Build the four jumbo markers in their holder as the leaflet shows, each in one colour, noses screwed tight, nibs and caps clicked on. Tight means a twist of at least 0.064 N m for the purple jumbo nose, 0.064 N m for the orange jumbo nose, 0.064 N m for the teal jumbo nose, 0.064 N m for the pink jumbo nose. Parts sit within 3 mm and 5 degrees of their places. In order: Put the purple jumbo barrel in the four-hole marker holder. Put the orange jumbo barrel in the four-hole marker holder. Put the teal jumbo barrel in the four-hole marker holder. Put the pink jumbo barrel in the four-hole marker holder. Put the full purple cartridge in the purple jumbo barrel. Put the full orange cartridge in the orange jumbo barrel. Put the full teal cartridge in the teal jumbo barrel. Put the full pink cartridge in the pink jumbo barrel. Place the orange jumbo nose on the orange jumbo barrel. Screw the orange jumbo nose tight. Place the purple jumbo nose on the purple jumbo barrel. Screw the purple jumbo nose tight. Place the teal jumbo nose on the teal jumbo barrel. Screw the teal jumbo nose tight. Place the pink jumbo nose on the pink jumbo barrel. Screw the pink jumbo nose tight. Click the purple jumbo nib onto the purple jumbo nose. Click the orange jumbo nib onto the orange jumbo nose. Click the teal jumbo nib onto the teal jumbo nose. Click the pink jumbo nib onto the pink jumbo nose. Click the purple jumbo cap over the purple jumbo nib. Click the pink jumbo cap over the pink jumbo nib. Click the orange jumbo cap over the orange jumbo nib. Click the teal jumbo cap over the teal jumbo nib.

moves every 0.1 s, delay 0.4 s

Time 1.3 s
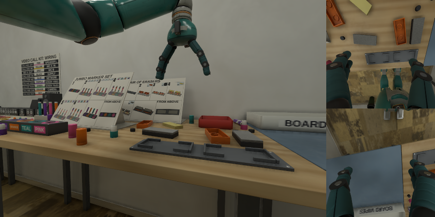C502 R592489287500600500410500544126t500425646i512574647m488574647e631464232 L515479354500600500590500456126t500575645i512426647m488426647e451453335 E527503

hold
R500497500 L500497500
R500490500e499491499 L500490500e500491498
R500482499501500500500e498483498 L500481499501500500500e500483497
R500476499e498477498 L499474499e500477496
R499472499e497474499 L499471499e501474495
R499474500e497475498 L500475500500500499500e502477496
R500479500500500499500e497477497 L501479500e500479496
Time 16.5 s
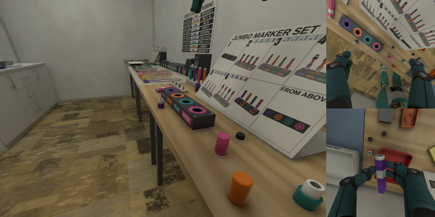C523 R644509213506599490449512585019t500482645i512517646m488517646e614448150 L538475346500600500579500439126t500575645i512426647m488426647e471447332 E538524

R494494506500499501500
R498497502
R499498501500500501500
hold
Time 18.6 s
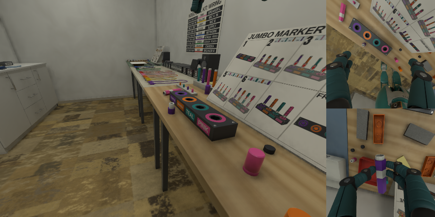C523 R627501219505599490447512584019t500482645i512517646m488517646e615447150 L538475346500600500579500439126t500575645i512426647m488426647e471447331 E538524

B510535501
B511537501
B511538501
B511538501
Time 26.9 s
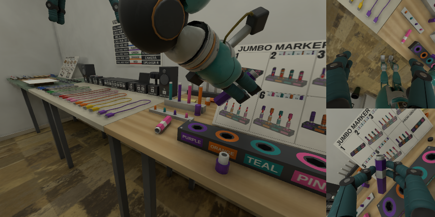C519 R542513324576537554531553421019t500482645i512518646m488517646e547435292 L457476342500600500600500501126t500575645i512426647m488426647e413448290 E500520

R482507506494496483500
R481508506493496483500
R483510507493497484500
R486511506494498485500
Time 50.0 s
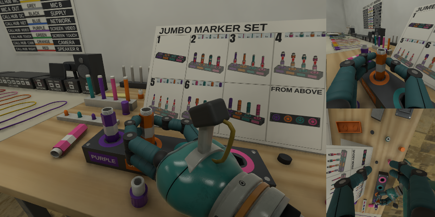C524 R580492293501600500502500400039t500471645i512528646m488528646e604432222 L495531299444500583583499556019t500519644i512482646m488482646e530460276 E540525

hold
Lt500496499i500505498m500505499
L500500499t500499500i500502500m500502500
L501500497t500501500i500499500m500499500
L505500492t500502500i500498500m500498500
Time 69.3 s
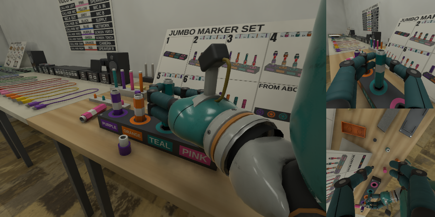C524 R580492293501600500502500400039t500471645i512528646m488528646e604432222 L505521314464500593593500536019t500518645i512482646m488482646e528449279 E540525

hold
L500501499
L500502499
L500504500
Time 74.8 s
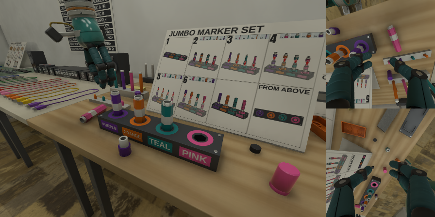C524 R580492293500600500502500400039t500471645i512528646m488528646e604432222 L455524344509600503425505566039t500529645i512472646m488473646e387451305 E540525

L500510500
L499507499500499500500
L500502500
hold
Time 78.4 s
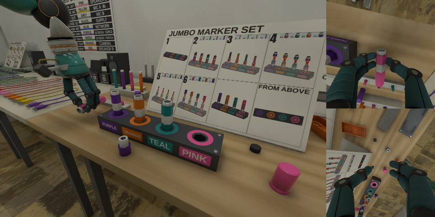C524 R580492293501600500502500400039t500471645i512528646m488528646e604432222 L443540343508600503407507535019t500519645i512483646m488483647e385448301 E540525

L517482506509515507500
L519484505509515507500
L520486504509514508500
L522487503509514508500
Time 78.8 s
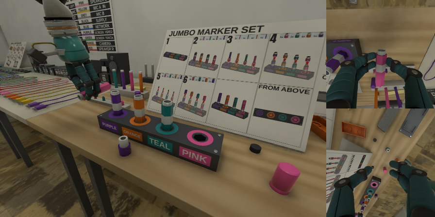C524 R580492293501600500502500400039t500471645i512528646m488528646e604432222 L447530344503599517417493555019t500519645i512483646m488483647e384447299 E540525

L523488503508514509500
L523489504508514509500
L523490504508514510500
L524491501508513510500
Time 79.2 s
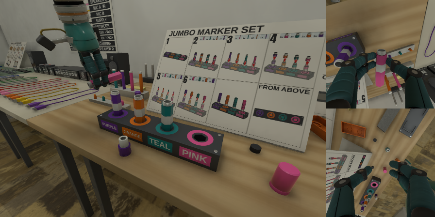C524 R580492293501600500502500400039t500471645i512528646m488528646e604432222 L455522347497595530432476570019t500519645i512483646m488483647e388446305 E540525

L525492499508513511500
L525493498508513511500
L525495498508512512500
L525496498507511512500e541496521
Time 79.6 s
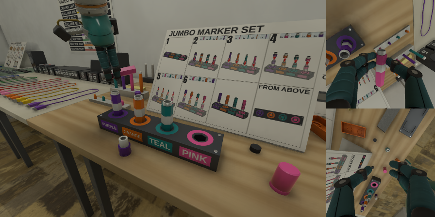C524 R580492293501600500502500400039t500471645i512528646m488528646e604432222 L464517349492590543453458578019t500519645i512483646m488483647e398444315 E540525

L525496497507511513500
L524496496507511513500
L525497494507511513500
L525497493506511514500
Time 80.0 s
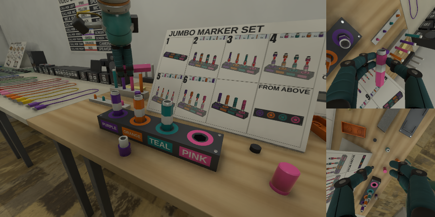C524 R580492293501600500502500400039t500471645i512528646m488528646e604432222 L475514348487582556477443579019t500519645i512483646m488483647e412444325 E540525

L523498490506510515500e549499508
L522499488506510515500e553493502
L521500486506510515500e556486496
L522501486506509515500e558484491
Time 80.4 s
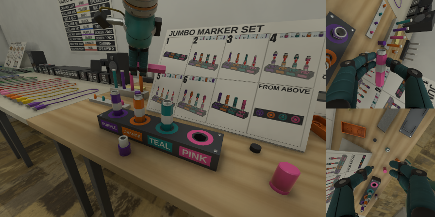C524 R580492293501600500502500400039t500471645i512528646m488528646e604432222 L486512347482573566503433574019t500519645i512483646m488483647e432443333 E540525

L521502486505508516500e558485486
L519502484505507516500e559484479
L518504482505507516500e559486474
L519502482505507516500e556487469
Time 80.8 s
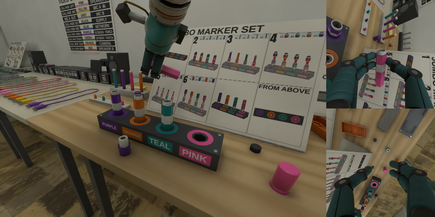C524 R580492293501600500502500400039t500471645i512528646m488528646e604432222 L496511342478561576530430565019t500519645i512483646m488483647e455439334 E540525

L517503481504506517500e553494466
L516502480504505517500e550495461
L515503479504505517500e546501460
L515502479505505517500e542503458
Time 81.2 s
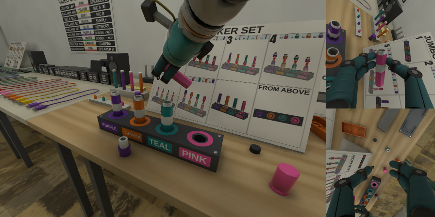C524 R580492293501600500502500400039t500471645i512528646m488528646e603432222 L505512335473549583553435555019t500519645i512483646m488483647e481434325 E540525

L512505479504504518500e536507462
L511505479504503518500e532510462
L510505478504503518500e529513461
L509504478504502518500e526512458
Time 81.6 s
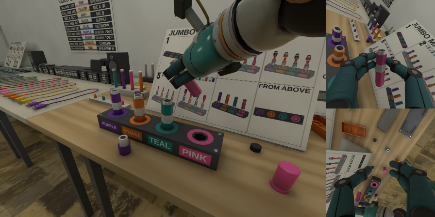C524 R580492293501600500502500400039t500471645i512528646m488528646e604432222 L512512327470535589573449545019t500519645i512483646m488483647e503431309 E540525

L508504478503501518500e522515460
L507508477503501518500e520519460
L506508480503501516500e516520464
L504508484503501515500
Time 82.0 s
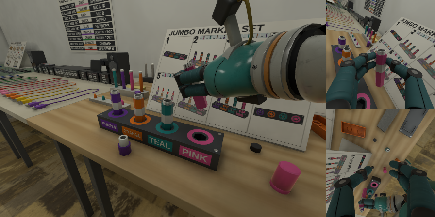C524 R580492293500600500502500400039t500471645i512528646m488528646e604432222 L517514318467520592587468538019t500519645i512483646m488483647e518435292 E540525

L501509489502500511500
L501510494501500505500
L501510498
L500507499
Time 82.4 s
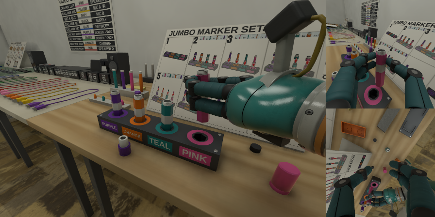C524 R580492293501600500502500400039t500471645i512528646m488528646e604432222 L520517308465506593593491535019t500519645i512483646m488483647e527443275 E540525

L500504500500500500500
L500502500
Lt500493498m500508497
hold
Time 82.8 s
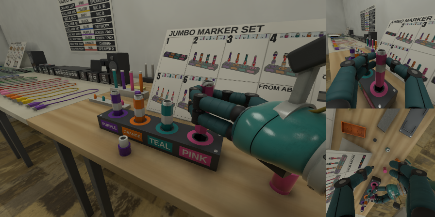C524 R580492293501600500502500400039t500471645i512528646m488528646e604432222 L521521305465501594594500535019t500519645i512483646m488483647e529450271 E540525

hold
hold
L500501500
L501502500501499500500
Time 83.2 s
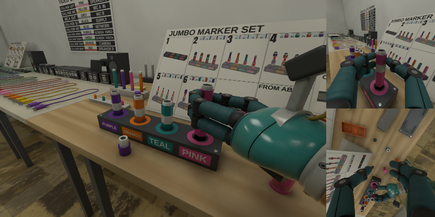C524 R580492293501600500502500400039t500471645i512528646m488528646e604432222 L521522305465501594594500535019t500519645i512483646m488483647e529451271 E540525

L501504499
L500505499
L500505499
L500505500
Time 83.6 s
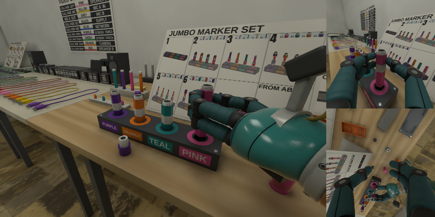C524 R580492293501600500502500400039t500471645i512528646m488528646e604432222 L521522305465501594594500535019t500519645i512483646m488483647e529451271 E540525

L500505500
L500505500
L501503500
hold
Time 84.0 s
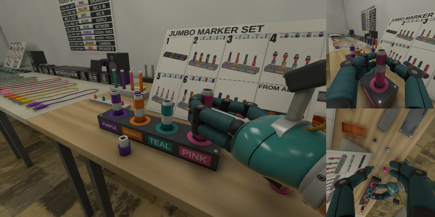C524 R580492293501600500502500400039t500471645i512528646m488528646e604432222 L521524304464500593593500536019t500519645i512483646m488483647e530453271 E540525

hold
hold
L500506500
L500512500
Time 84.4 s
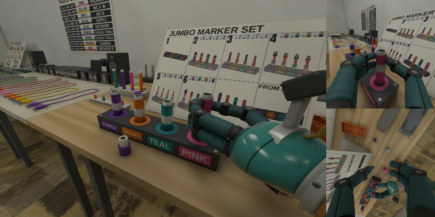C524 R580492293501600500502500400039t500471645i512528646m488528646e604432222 L521526305464500593593500536019t500519645i512483646m488483647e530455271 E540525

L500514499
L500513499
L500509500
L500506500
L500503499
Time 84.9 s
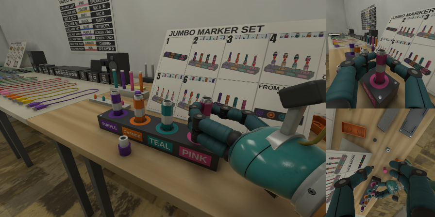C524 R580492293501600500502500400039t500471645i512528646m488528646e604432222 L521528305464500593593500536019t500519645i512483646m488483647e530458271 E540525

hold
hold
Lt500496499i500503499m500504499
L501500497t500499500i500500501m500500501
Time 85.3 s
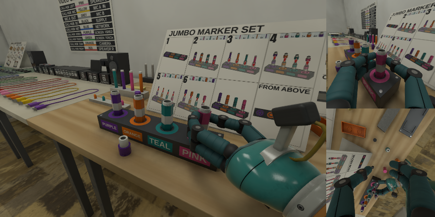C524 R580492293501600500502500400039t500471645i512528646m488528646e604432222 L521532304464500593593500536019t500519645i512483646m488483647e531462270 E540525

L503499491t500501500i500498500m500498500
L505498486t500502500i500497500m500497500
L505494487499500500500t500504499i500496499m500495499
L503490491498500498500t500508500i500491500m500491500
L500482496496500496500
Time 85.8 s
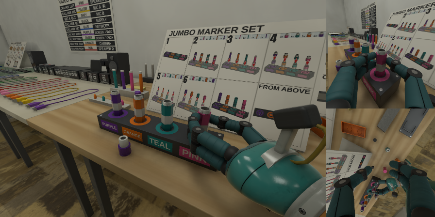C524 R580492293501600500502500400039t500471645i512528646m488528646e604432222 L521533304464500593593500536021t500520646i512482647m488482647e531462270 E540525

L497474501493500494500
L492467512490499492500t500502500
L486465523488499490500
L479470534486499489500
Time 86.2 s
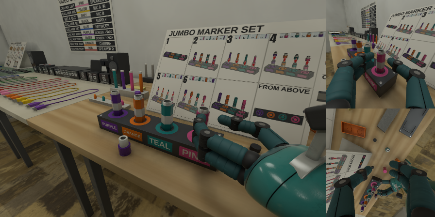C524 R580492293501600500502500400039t500471645i512528646m488528646e604432222 L523529299464503593593499536032t500525645i512476646m488476647e531459268 E540525

L474475542485498489500
L470481545485497489500
L470486545486497489500
L471489546486497489500
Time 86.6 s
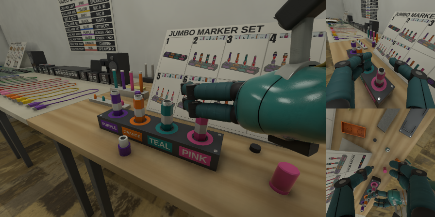C524 R580492293500600500502500400039t500471645i512528646m488528646e604432222 L518516305466523591593492537038t500528645i512473646m488473647e525438277 E540525

L472490546485497489500e422473540
L473492547485496489500
L473494548485496489500
L471496548485496490500
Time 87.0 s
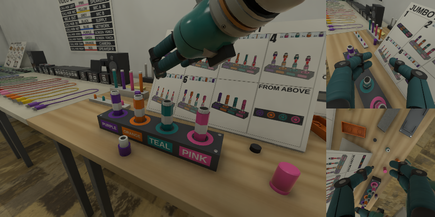C524 R580492293500600500502500400039t500471645i512528646m488528646e604432222 L506509325468548582589485543038t500528645i512473646m488473647e502417299 E540525

L469498548485496490500e408522523
L469500547485496490500e410539520
L469501548485495490500e423546513
L468504547485495491500e441545507
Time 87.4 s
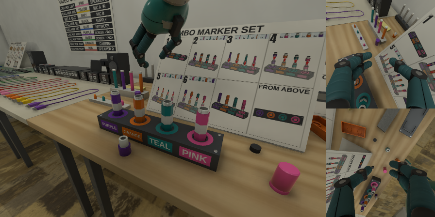C524 R580492293500600500502500400039t500471645i512528646m488528646e604432222 L494506345474570566584482552038t500528645i512473646m488473647e465409315 E540525

L468505546485495492500e459537503
L469505545485494492500e477528503
L471505546485494492500e491521505
L472506545485495492500
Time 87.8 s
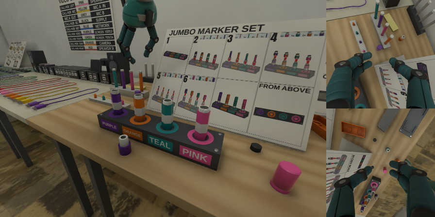C524 R580492293501600500502500400039t500471645i512528646m488528646e604432222 L480506366482587546577483562038t500528645i512473646m488473647e428423323 E540525

L472510543485495493500
L476510539487495494500e523515516
L481511534489496495500
L487510524492497497500
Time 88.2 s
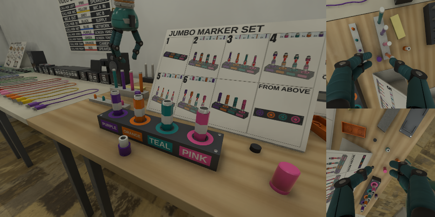C524 R580492293501600500502500400039t500471645i512528646m488528646e604432222 L467509385491597522569490572038t500528645i512473646m488473647e416436324 E540525

L494508513496498498500
L498507505
L498506502
L499504501
